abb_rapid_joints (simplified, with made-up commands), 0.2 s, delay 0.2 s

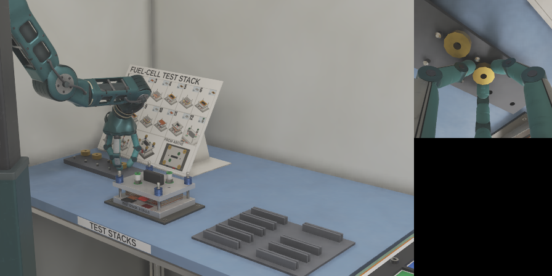R joints 45 24 62 39 -93 79, 421 -246 24, 0 -1 -100, -57 -82 0, 26, tips 0 -21 152, 18 10 153, -19 11 152. Torso joints 833. Base. Camera -1459 -525 641, 96 1 -27, 2 -100 0
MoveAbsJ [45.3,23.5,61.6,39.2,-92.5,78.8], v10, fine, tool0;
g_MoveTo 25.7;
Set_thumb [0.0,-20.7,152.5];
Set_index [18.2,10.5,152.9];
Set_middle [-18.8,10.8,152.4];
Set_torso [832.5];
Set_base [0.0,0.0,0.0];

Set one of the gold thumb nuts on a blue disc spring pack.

MoveAbsJ [45.7,22.7,69.0,40.0,-97.8,83.4], v150, fine, tool0;
g_MoveTo 8.1;
Set_thumb [0.0,-7.3,147.5];
Set_index [4.8,2.8,145.3];
Set_middle [-3.8,1.9,145.1];
Set_base [0.3,0.0,0.0];
